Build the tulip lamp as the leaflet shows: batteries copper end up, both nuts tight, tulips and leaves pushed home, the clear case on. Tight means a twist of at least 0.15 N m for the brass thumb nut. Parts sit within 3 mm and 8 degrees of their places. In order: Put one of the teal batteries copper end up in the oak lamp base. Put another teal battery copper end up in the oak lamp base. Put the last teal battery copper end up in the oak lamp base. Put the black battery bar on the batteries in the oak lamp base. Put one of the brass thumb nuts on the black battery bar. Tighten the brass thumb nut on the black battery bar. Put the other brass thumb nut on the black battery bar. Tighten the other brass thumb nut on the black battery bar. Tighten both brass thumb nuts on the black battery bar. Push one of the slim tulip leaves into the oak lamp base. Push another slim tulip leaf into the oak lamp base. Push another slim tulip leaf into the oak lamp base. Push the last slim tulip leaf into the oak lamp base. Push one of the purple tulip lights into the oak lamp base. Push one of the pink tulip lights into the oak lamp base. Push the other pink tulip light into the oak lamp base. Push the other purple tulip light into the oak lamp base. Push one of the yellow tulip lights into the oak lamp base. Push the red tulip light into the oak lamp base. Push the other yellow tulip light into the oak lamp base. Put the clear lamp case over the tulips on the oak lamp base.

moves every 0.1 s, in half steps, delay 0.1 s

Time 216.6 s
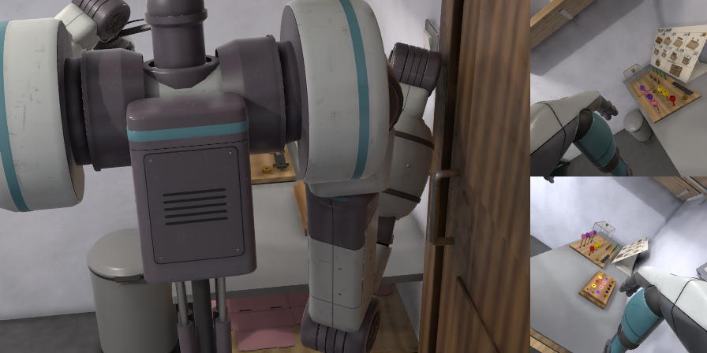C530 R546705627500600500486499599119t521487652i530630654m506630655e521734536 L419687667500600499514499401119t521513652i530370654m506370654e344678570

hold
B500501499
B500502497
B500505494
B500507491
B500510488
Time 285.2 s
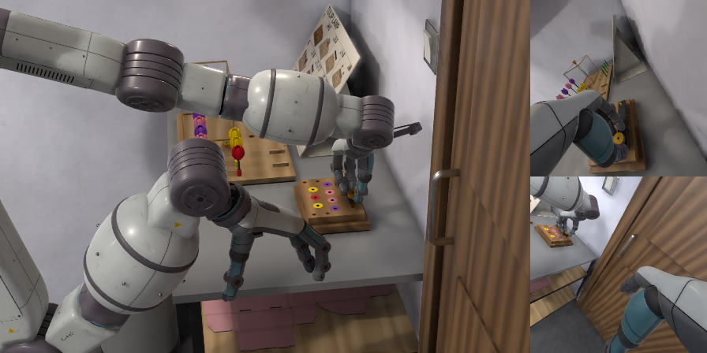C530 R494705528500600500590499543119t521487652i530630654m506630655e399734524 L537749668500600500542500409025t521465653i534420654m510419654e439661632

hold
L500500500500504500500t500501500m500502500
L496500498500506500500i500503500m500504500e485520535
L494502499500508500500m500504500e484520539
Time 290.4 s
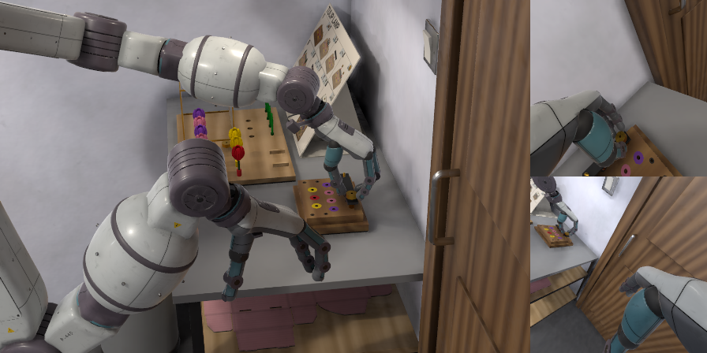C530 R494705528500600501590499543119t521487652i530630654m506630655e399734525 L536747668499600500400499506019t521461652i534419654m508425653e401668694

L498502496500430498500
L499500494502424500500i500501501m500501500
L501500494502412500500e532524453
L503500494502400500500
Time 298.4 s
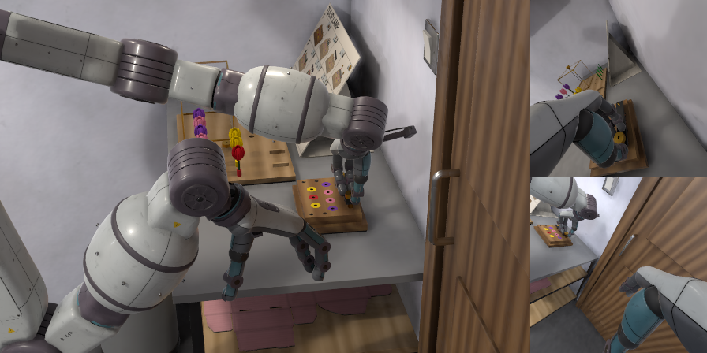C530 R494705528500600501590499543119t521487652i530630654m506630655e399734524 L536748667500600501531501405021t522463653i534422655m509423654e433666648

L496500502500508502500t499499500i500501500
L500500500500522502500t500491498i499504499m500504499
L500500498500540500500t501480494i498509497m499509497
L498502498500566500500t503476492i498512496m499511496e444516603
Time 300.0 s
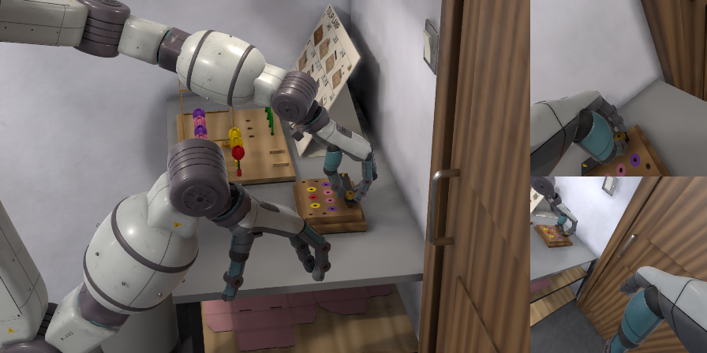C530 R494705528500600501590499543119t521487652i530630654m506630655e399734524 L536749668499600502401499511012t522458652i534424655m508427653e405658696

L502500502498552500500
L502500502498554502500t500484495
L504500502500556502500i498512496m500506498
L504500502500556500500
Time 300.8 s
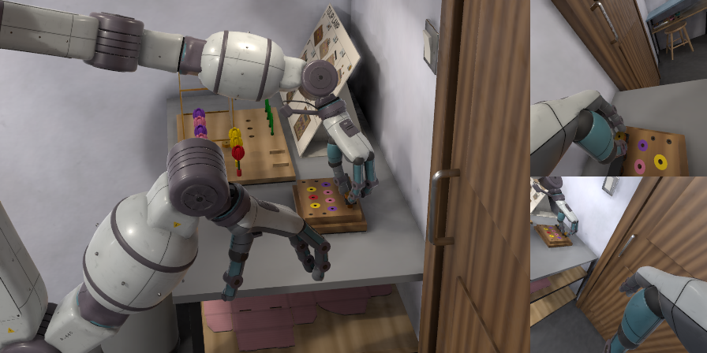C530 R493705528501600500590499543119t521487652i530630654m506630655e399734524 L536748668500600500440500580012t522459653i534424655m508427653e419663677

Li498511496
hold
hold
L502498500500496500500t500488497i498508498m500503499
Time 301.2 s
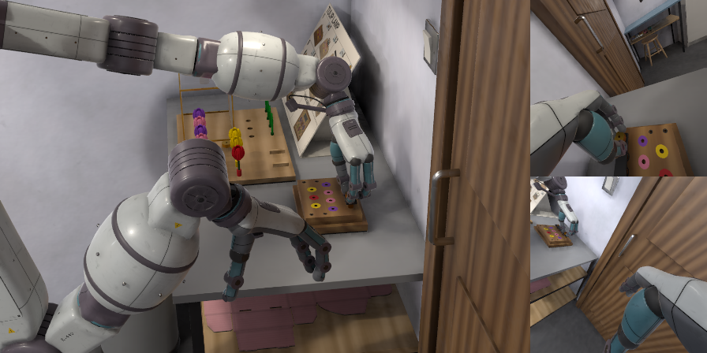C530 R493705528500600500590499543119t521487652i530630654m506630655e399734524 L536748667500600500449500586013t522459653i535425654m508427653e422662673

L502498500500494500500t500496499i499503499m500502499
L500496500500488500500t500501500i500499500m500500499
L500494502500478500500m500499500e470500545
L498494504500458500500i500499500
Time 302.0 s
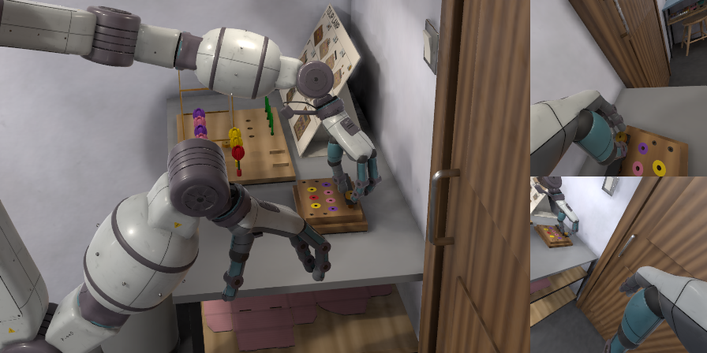C530 R493705528500600501590499543119t521487652i530630654m506630655e399734525 L536747668499600501416498554019t522462653i535421655m508423653e408661692

L496500498498446498500t500501500m500499500
L496502498500448498500e482488522
L498500498500450498500i501500500m500501500
L496502496500448498500
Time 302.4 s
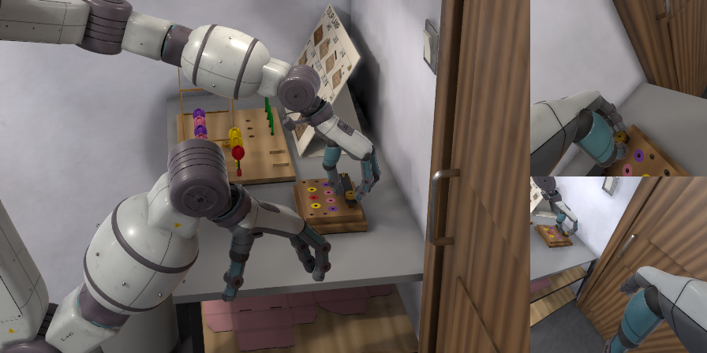C530 R494705528500600501590499543119t521487652i530630654m506630655e399734524 L536747668499600501402499517023t522464653i534419654m508422653e405657697

L496500498500444500500
L496500498500442500500i500501500
L498502498502436500500e510516483
L498502498502424500500m500503499
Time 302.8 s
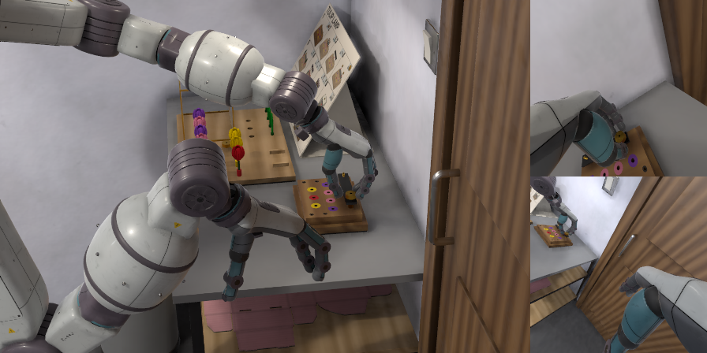C530 R494705528500600501590499543119t521487652i530630654m506630655e399734524 L535747667499600500403499477023t522464653i535419654m508420654e405660696

L498502496502414500500e532522453
L500504496502402500500i499501500m500502499
L502504496502390500500i499502500e567524406
L502510496502382502500
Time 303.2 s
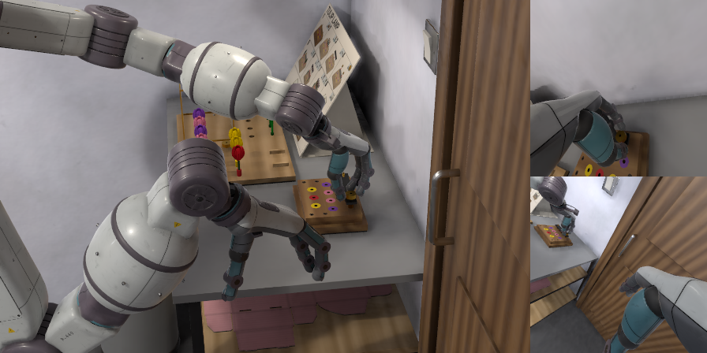C530 R493705528500600500590499543119t521487652i530630654m506630655e399734524 L535747667501600499436500423022t522464653i535420655m508423653e413665683

L504506498504380502500m500499500
L502504498504394504500i499500500e583498359
L500502500504414504500i500499500m500497501
L498500504504436504500t499501500
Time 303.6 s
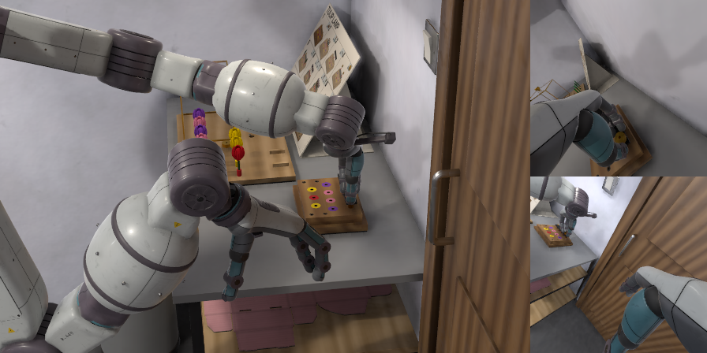C530 R494705528500600500590500543119t521487652i530630654m506630655e399734524 L536748667501600499510499401022t522464653i534421655m508422653e429666657

L496500502502464504500i500499500
hold
L496502500
Lt500499500
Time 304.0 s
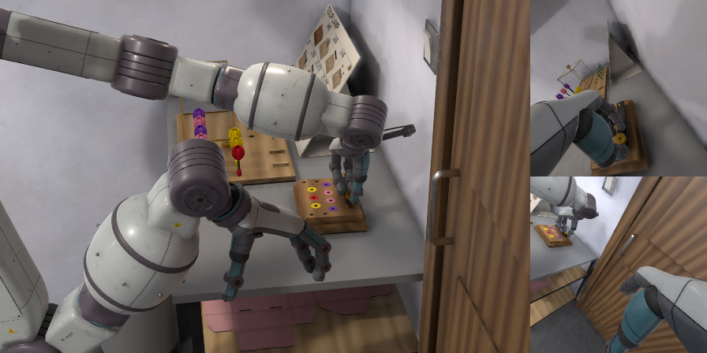C530 R494705528500600500590499543119t521487652i530630654m506630655e399734524 L535748667500600500532500405025t521466653i534420655m508421654e433664648

Lt500498500
L500500500500502500500t500499500i500503500m501501501
L500500500500504500500i500505500m501504501
L500502500500506500500
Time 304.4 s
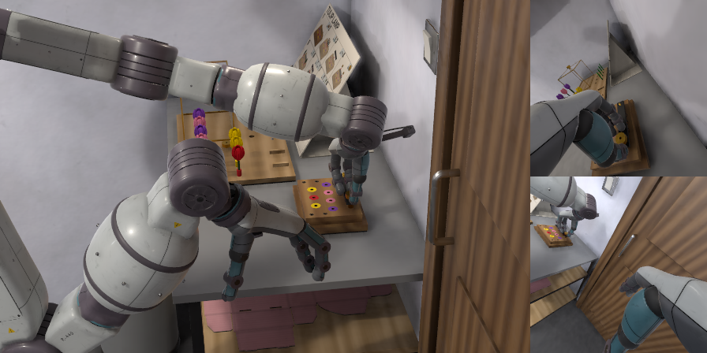C530 R494705528500600501590499543119t521487652i530630654m506630655e399734524 L535748667500600500531501405024t521465653i534421655m509421654e433665649

L500502500500508500500t500499500i500502500m500502500
L500500500500516500500t500492498i499502499m499502498
L500500498500532500500t502479494i499508497m499508496
L498500496500554500500t503468489i498514495m499513494e458510587
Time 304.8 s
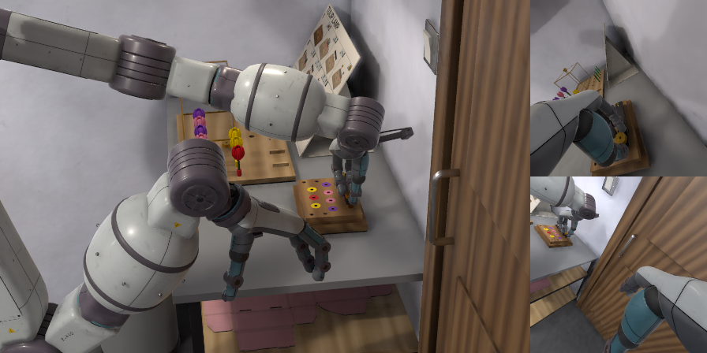C530 R494705528500600501590499543119t521487652i530630654m506630655e399734525 L535748667500600501522501402018t522463653i533424654m509425654e430666655

L496500498500582500500t503469488i498517494m499513494
L496498498498600500500t504471489i497518494
L496498500498610500500i496519493m500509496e423488624
L496498500496612502500t504474490m500507497
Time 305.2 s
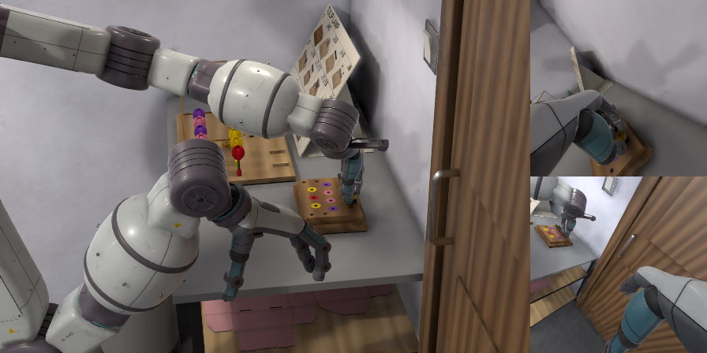C530 R494705528500600501590499543119t521487652i530630654m506630655e399734525 L535749667499600502463502407010t521457652i535423655m508431651e416666679

L498498500496612502500t504476491i497517494m500506498e433474596
L498500500496606500500t504479493i497516495m500505498
L500498500496592500500t504481494i497515496m500504499e465468555
L502500500496580500500t503483495e485460535
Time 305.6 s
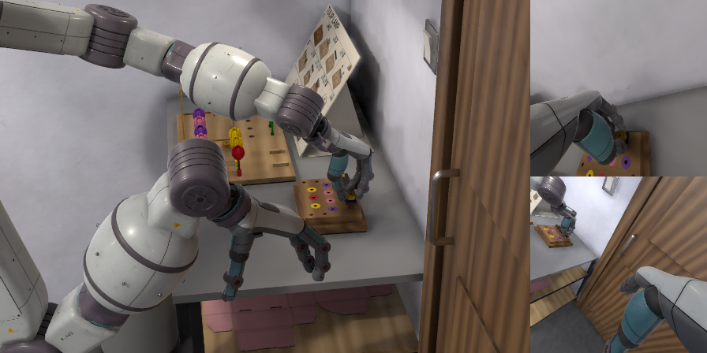C530 R493705528500600501590499543119t521487652i530630654m506630655e399734525 L535749667499600502408500460010t521457652i535422655m508430652e406661694

L504500500496570500500t503485496i497514496m500503499
L502500500496560500500t502487496i498513496m500502499
L502500500496554502500t502488496i498512496m500500499
L502500500498552502500t502490497i498511497m501500500
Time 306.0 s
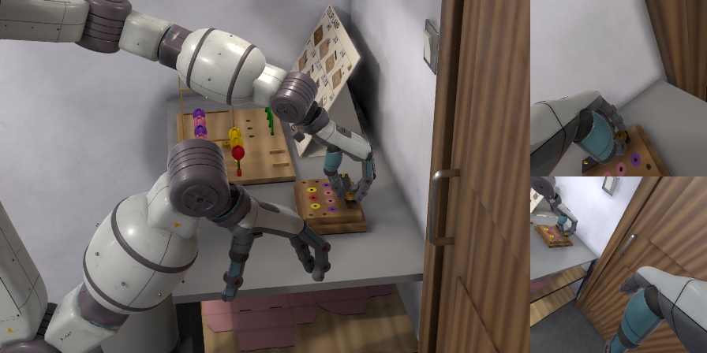C530 R493705528500600500590500543119t521487652i530630654m506630655e399734524 L535749668500600502400500507011t521457652i535422655m508430652e405656697

L502500500500550500500t503491497
L502500502500550500500t503489497i497514495m500501500
L502500502500552502500
L502500502500556502500
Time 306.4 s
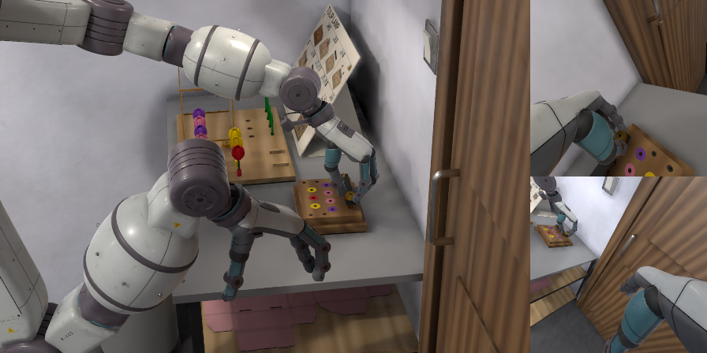C530 R494705528500600500590499543119t521487652i530630654m506630655e399734524 L536749668500600501410499543012t521458653i535422655m509430653e408660693

L502500502500558500500t503488497
L502500502500558500500t503487496
L504500502502560502500
L504500500502550502500
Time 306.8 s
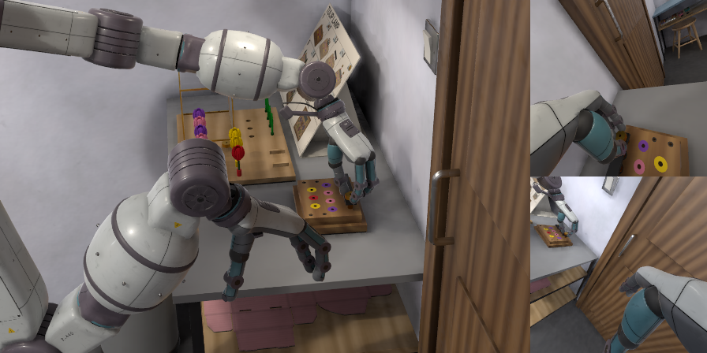C530 R494705528500600500590499543119t521487652i530630654m506630655e399734524 L536749668500600500435500576012t522458653i534422655m508430652e417663680

L502500498502526500500
Lt502486496i497515495m500501500
Lt502485495
L500500502502500502500i497515495
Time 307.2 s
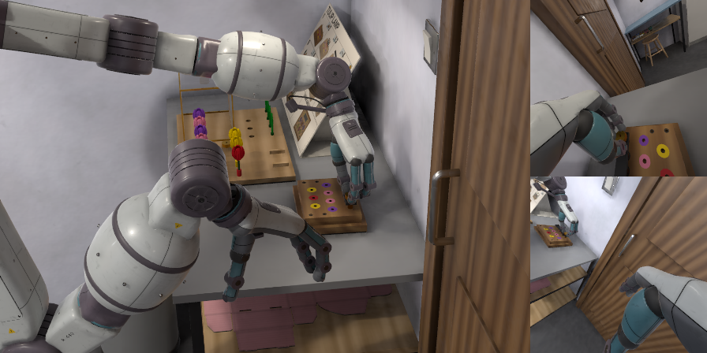C530 R494705528500600500590499543119t521487652i530630654m506630655e399734524 L537749667500600500449500586011t521459653i534423655m508431652e422662674

hold
hold
L500498502500498500500t502492498i499508498
L500498502500494500500t500499500i500501500
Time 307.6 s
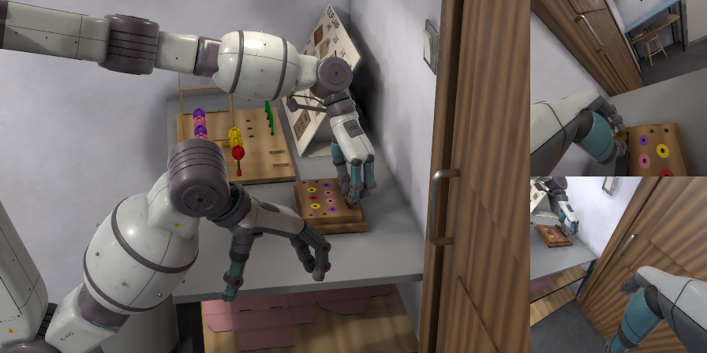C530 R494705528500600501590499543119t521487652i530630654m506630655e399734524 L537749667499600501449499586011t521459652i534423655m508431652e422662673

L500496502500486500500t500501500i500499500m500499500
L498494502500478500500m500499500
L498494502500460500500i499499500m500498500
L496496502500442498500t500501500e437496581
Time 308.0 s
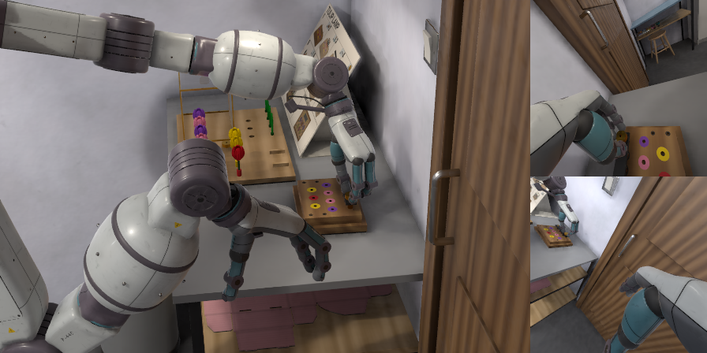C530 R494705528500600501590499543119t521487652i530630654m506630655e399734525 L537748668499600501438499579015t521460653i534420655m508429653e416663682

L494498501500436498500t500504500i500497500m500496500
L494500499498440498500i500497499m500497500
L498502498498444498500t500502500
L496502496498446498500e473492532
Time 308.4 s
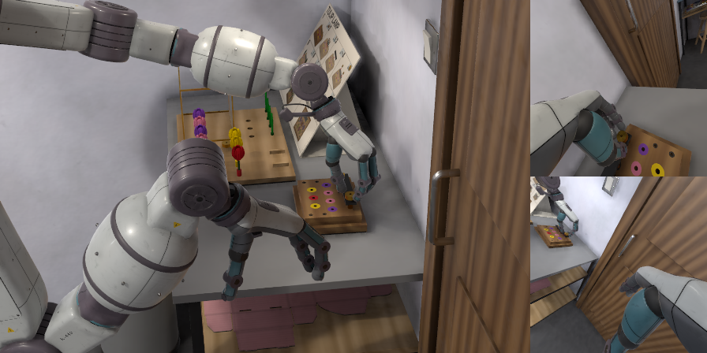C530 R493705528500600501590499543119t521487652i530630654m506630655e399734525 L536747668499600501411498545022t521463653i534417655m508426653e407659694

L496500496500448498500i500501500m500499500e474508520
L496500498500446498500i500502500m500496501
L498500496500446498500m500496501
L498500496500444498500
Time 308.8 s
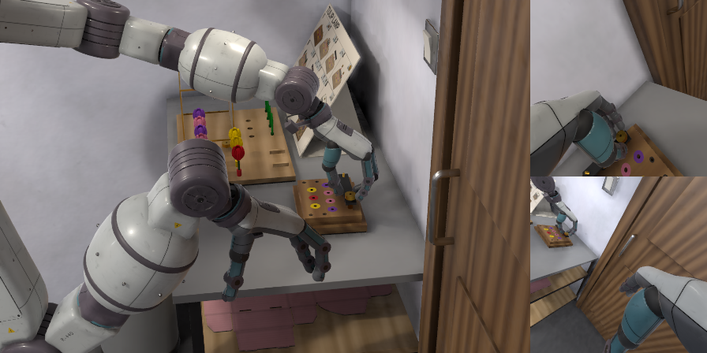C530 R493705528500600501590499543119t521487652i530630654m506630655e399734525 L535747668499600500400499507022t521463653i534418654m508423653e403660697

L496502498502442500500t500501500i500501500m501498500
L498500498502434500500m501498500
L500500496502422500500e521524468
L501502494502412500500
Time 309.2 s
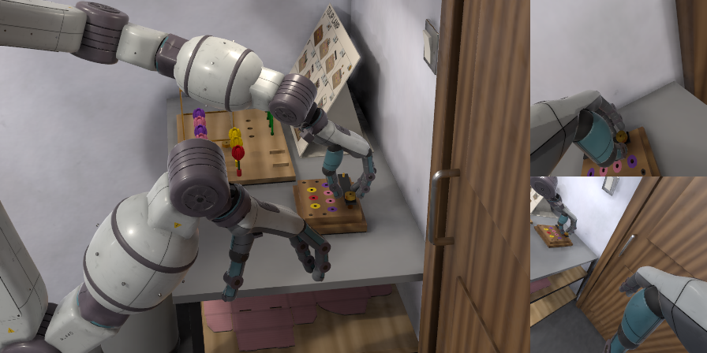C530 R494705528500600501590499543119t521487652i530630654m506630655e399734524 L535747667499600499407499463024t521464653i534418655m509420654e405665693

L500502496504400500500e553524428
L502504496504388500500i499501500
L504506496504382502500e583514377
L505508494502384502500
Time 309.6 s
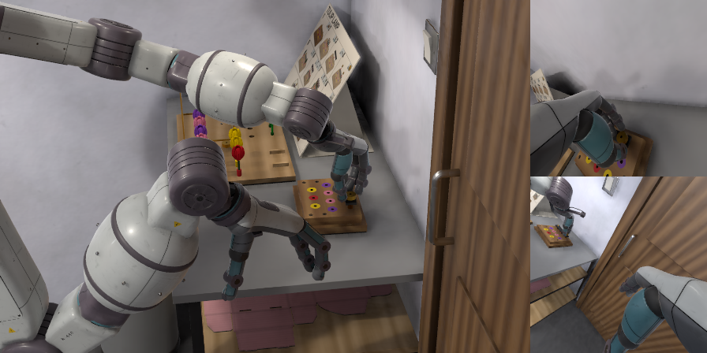C530 R494704528501600500590499543119t521487652i530630654m506630655e399734524 L535748667501600499457499410024t521464653i534419655m509420654e417670675

L504502498504400502500m500500501
L500502502504416504500
L498502504504438504500e560464393
L496500502504468502500t501500501
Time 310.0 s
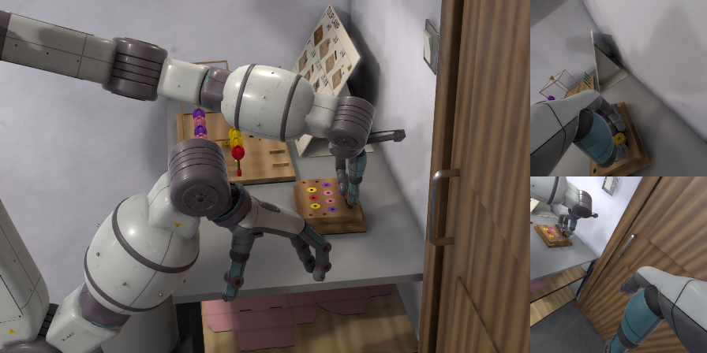C530 R494705528500600500590500543119t521487652i530630654m506630655e400734524 L536749667501600499524499403025t521465653i533420655m509420655e431667651

hold
hold
L500500500500500502500t501498500
hold
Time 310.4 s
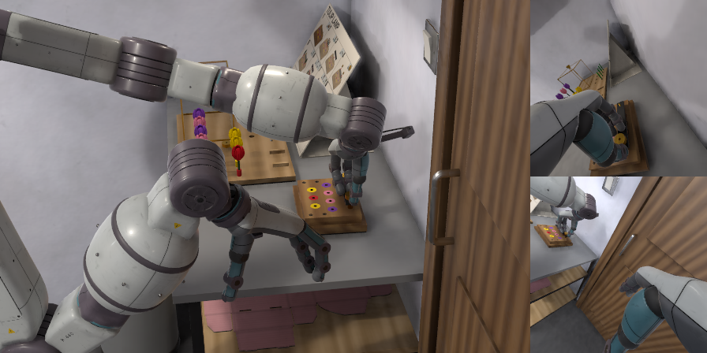C530 R493705528500600500590499543119t521487652i530630654m506630655e399734524 L535749667500600501532501405026t521467654i533420655m509420655e433665648

Lt501497499
L500500498500502500500t500497499i500503500m500504500
L498500498500504500500i500505500m500505500
L498500498500506500500t500499500m500506500
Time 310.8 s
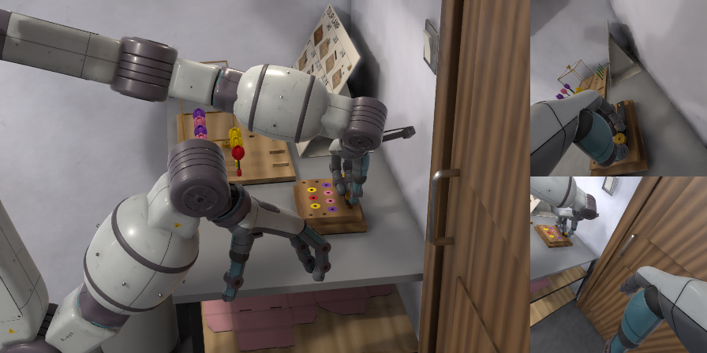C530 R494705528500600501590499543119t521487652i530630654m506630655e399734524 L535749667500600501531501405023t522465653i533421655m509422655e433665649

L500500498500508500500i500502500m500501500
L500500500500516500500t500491498i500502499m500503498
L500500498500534500500t501481494i499507497m499507496
L500500498500558500500t501480494i499508497m499508496
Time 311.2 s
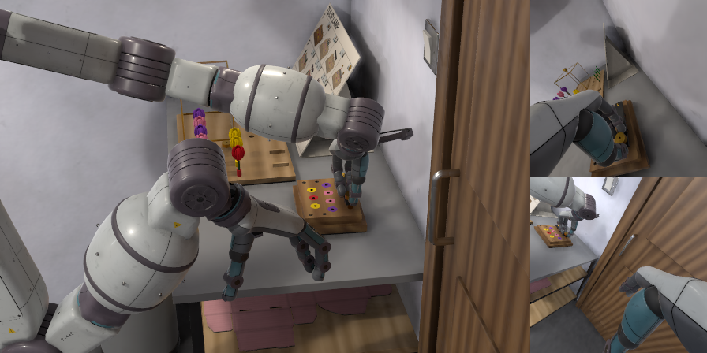C530 R494705528500600501590499543119t521487652i530630654m506630655e399734524 L535749666500600501522501402017t522463653i533424654m509426654e429667655

L496498498498584500500t501480493i499510496m499508496e435508617
L494498499498602500500t502476492i498512496m499510496
L494498499498610500500t503474490i498514495m499512495e422488626
L494500501498612502500t503472490i497514495
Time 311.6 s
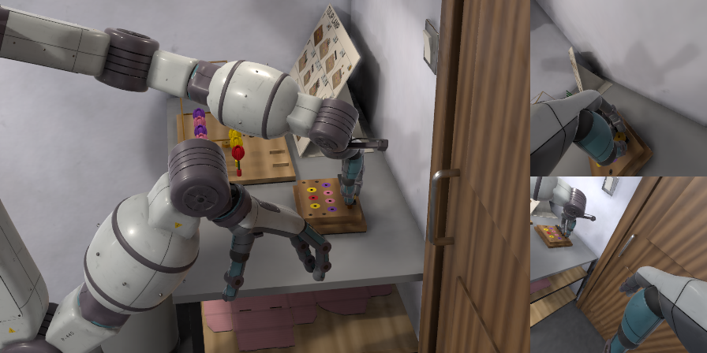C530 R494705528500600501590499543119t521487652i530630654m506630655e399734525 L535749666499600502461501408012t522459652i534425654m508428653e416668678

L496498504496610502500t502472489i497516494m500512494e433476596
L500498504496604500500t502473490m500512495
L500498504496590498500t501475490m500511495e465464557
L502498504496578498500t501476491i498515495
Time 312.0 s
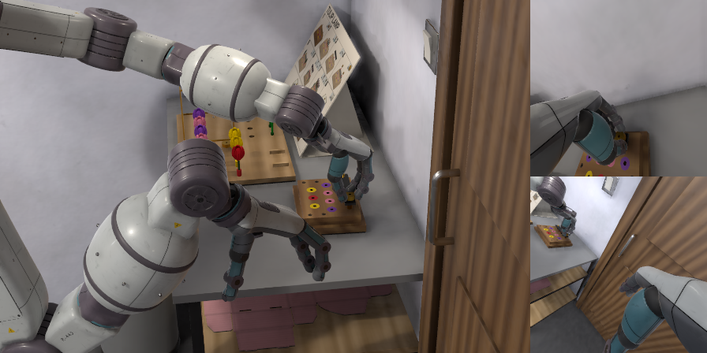C530 R494705528500600501590499543119t521487652i530630654m506630655e399734525 L535749667499600502408500461012t523458652i533424654m508428653e406662694

L502498504496568500500t500477492m500510496e494466524
L504498504496560500500t500478492i498514496m500509496
L504498504498554500500t500479493
L504498504498552500500t500479493i498512496m500508496
